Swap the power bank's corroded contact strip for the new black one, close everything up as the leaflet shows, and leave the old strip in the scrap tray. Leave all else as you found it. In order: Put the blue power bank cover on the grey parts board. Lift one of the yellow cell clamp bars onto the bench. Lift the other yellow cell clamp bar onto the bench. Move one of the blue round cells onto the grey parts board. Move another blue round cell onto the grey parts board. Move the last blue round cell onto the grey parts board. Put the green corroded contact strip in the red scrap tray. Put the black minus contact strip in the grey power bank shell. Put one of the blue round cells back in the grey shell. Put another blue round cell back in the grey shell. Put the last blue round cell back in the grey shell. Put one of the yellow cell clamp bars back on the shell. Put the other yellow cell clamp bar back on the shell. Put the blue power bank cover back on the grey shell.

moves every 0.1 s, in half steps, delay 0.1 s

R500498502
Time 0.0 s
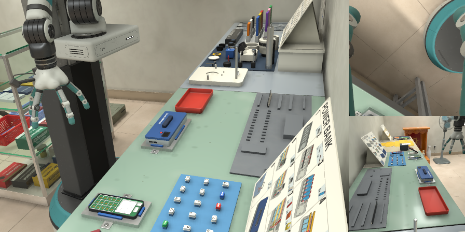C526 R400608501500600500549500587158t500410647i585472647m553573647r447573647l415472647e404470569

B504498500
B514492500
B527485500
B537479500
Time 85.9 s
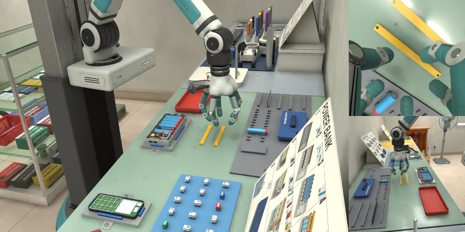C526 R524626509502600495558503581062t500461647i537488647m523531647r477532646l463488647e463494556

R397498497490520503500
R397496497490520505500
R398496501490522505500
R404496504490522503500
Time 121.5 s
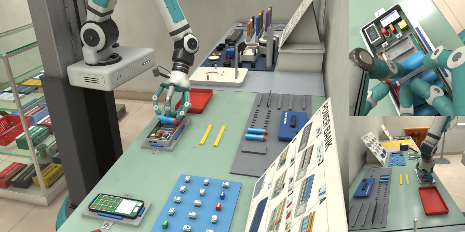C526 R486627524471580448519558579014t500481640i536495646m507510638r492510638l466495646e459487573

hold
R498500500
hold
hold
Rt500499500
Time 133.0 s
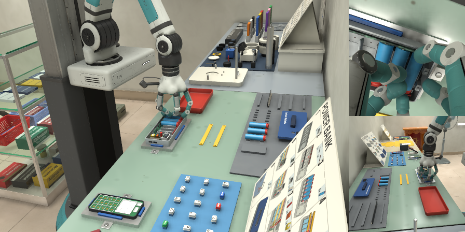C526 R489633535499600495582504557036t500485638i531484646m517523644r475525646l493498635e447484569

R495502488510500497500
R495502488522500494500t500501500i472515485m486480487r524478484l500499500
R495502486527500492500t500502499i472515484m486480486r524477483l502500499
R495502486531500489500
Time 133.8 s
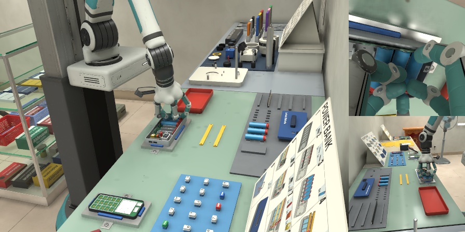C526 R489633533510595530581474553022t500486638i531484646m505507635r475524646l492498635e448488556

Rm499500500
Rm499499499
hold
hold
R498504498516500495500
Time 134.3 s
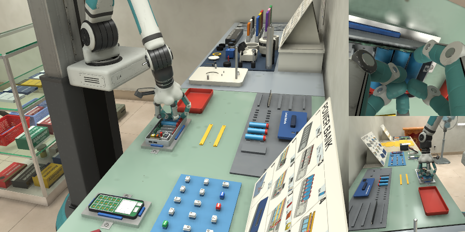C526 R489633533510595531581474553022t500486638i531483646m505506635r475524646l493498635e448488556

R500504496529500489500
R500504496531500489500
R498504498527500490500
R498504498525500492500t500499501
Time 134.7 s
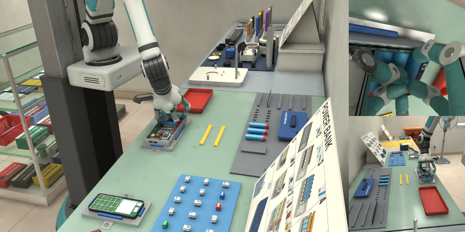C526 R489633533517585549578458546021t500487636i531482646m505506635r474523646l493498635e449493546

R498502496523500492500
R498500496521500492500l500499500
R498498498519500492500
R498498500520500494500l499498501
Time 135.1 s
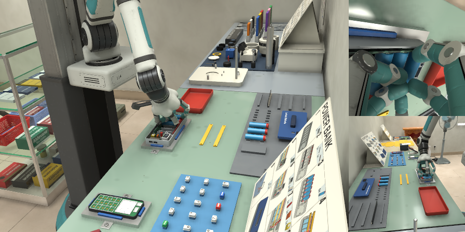C526 R489633532521576562575447539021t500487637i530482646m505507635r474522646l494499634e450498538

R496498500518500494500
R496500500512500495500
hold
hold
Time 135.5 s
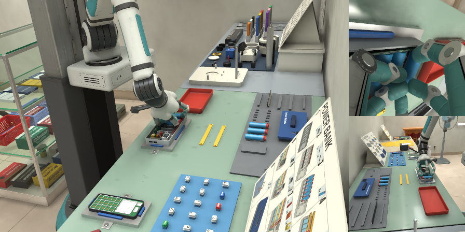C526 R489632532524570568574442534022t500486638i530482646m505507635r474523646l494499634e450500535

hold
hold
R500500502505500508500
R502498502509500515500t500498501i475516486m501502501r524481486l497497503
R502496502509500517500t500497501i477516487m502503502r522483487l495497503
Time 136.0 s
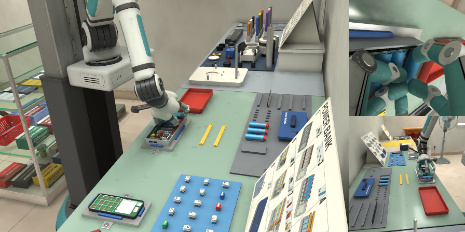C526 R489632532520569570577445533022t500485638i530482646m505507635r474523646l494499634e451501534

R502496502507500517500t500497502i478515488m503504503r522484488l494497504
R502492502502500518500t500497502i479515489r521485489l494497504
R504488502493498517500i480515489r520485489l494497504
R502480506481496508500i480514490m501502501
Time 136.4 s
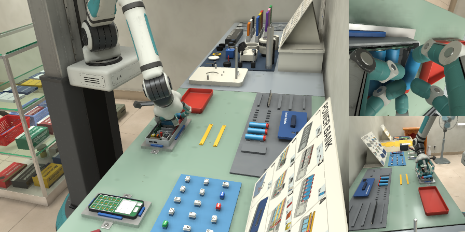C526 R490630532510571570583455533028t500482640i531482646m508510638r474523646l489497637e454501536

R499474508472496502500i481514490r519485490
R499480506480496500500t500499500r519486490
Rm501501500
R500500498498500500500
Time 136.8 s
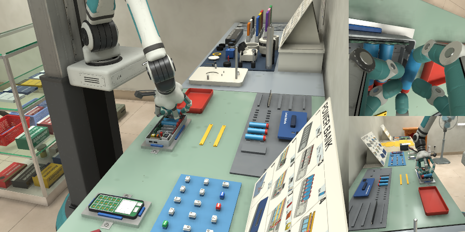C526 R490627533508580560583461541029t500481640i531483646m508512638r474523646l487496638e451494544

Ri481513490
hold
hold
hold
R498498502
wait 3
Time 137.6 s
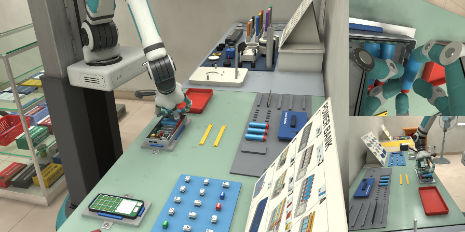C526 R490627533508580559583461541030t500481640i531483646m509512638r474524646l486495638e451494545

hold
Rl499499500
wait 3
R524492504494500501500t500497501i485512492m502503502r516489492l497499501
R553484510486498501500t500492504i493509496m507509505r512496496l490497505
R578486516480498504500i492509496m506508505r512495496
R592492516478500504500i491509496l493498503
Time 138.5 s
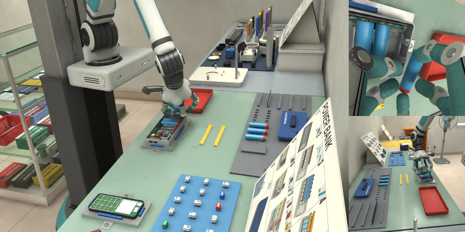C526 R503625535506587550583468546041t500474644i533485646m514519643r477526646l478493643e454492550

R600492516476500502500m501502501l498500501
R602492515476498502500t500500499
R600494516476498502500
R598494514476500502500t500501500
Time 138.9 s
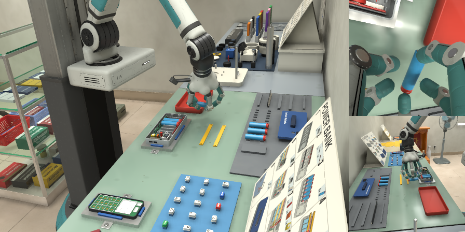C526 R523625538503594535583478551042t500473643i534486646m515520643r477526646l477493643e463493557

R600494516476500502500
R600496516474498502500
R598500516474498502500
R596502516476500502500
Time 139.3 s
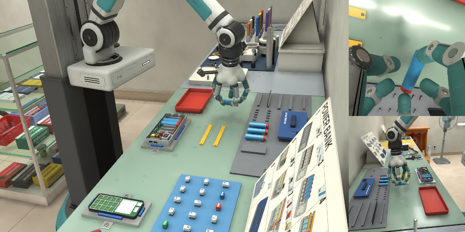C526 R546625541500599516583491555041t500474644i534486646m515520643r477526646l477493643e473498563

R596504516478500502500
R592504516478498502500
R577508514480498502500
R559514511482500502500
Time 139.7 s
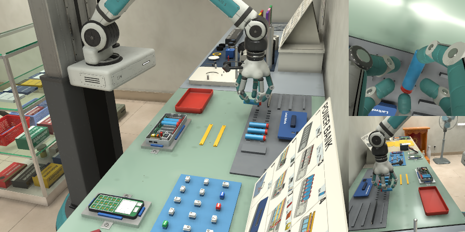C526 R568627544497600498583503556041t500474644i534486646m515520643r477526646l477493643e485507568

R535524507486500501500
R516528505490498499500
R504516500
hold
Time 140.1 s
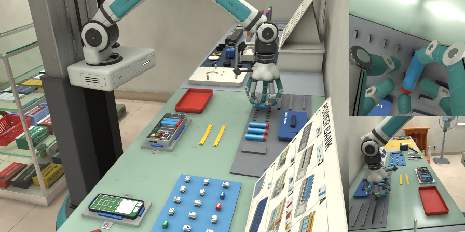C526 R571632545497600492582507557041t500474644i534486646m515520643r477526646l477493643e491512570

R496498498
hold
R498498500
hold
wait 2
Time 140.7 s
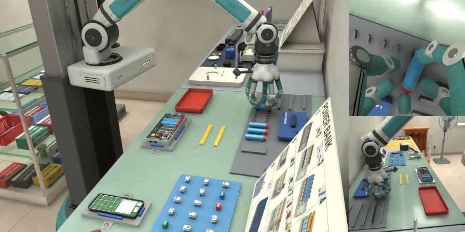C526 R571632545497600492582507557041t500474644i534486646m515520643r477526646l477493643e490512570

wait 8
R502504500
R504508498
R502510498
R498506498
R498504500
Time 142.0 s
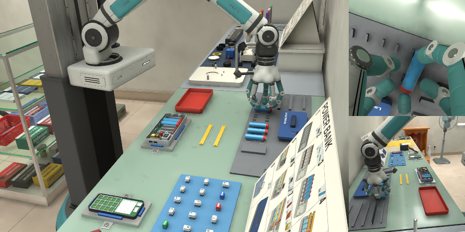C526 R572634545497600492582507557041t500474644i534486646m515520643r477526646l477493643e492514569

Rt500499500
Rt500497501i492506497m502502501r508495497l497499501
R498500500t500492502i498504499m505507503r504500499l491497503
Rt500489502i502503500m507510503r501504500l488496503
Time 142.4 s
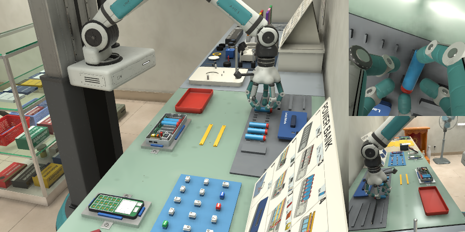C526 R572634545497600492582507557045t500471645i533486646m516522644r477527646l475492644e492514569

Rt500491502i503503500r501505500l489496503
Rm504505501
Ri503502501m502503501r500504501
Rt500496500i507501500m503504500r498505500l495498500
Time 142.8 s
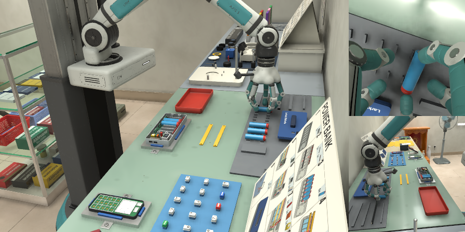C526 R572634545497600492582507557059t500462647i535488646m522530646r478531646l464489647e492514569

Rt500496500i505499500m503504500r497503500
Ri503498500
hold
hold
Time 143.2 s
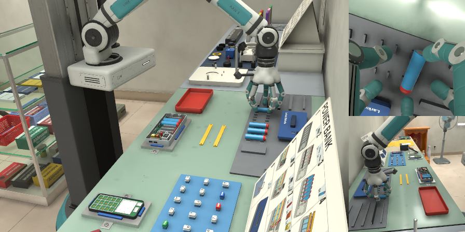C526 R572635545497600492582507557068t500458647i541487647m525534646r475534646l460487647e492514569

hold
R498490500
R498484500
hold
R498496498
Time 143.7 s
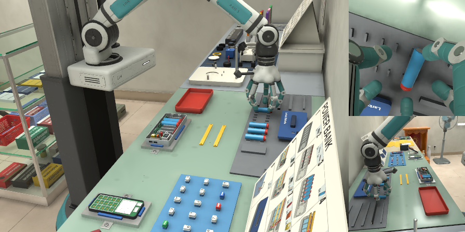C526 R572633545497600492582507557068t500458647i541487647m525534646r475534646l460487647e491513570

hold
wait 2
R498498500
R498492500t500503500i497501500m498498500r502497500l503501500
R498482500t500505498i493502498m496494498r504494498l507502498
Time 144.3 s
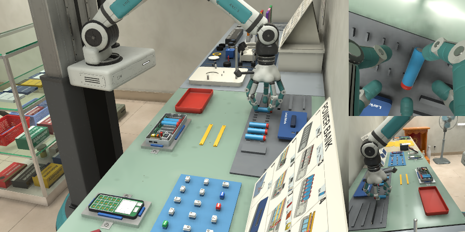C526 R572632545497600492582507557067t500459647i540487647m525534646r475534646l460487647e491513570

R486472497t500501500i499500500m500499500r501499500l501500500
R463468493t500502500i497501500m499498500r502498500l503501500
R435472487t500508498i489504497m494492497r506491497l510504497
R412486483t500500501i500500501m500500501r500500501l500500501
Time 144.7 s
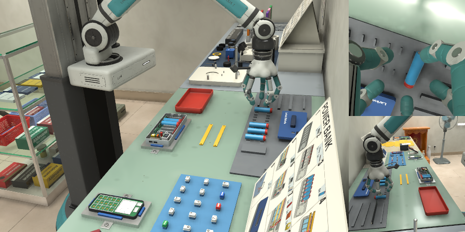C526 R562626543498600492582506557052t500465645i532490645m520528645r480527645l468490645e485506570

R398494481t500498501i502499501
R392496481l494498502
R390496481
R392496481
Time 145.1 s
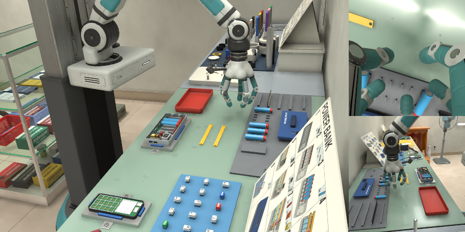C526 R539626539498600492582506557060t500461647i536488647m523531647r478531647l463488647e471495569

R396496483
R398498485
R398498483
R398498481
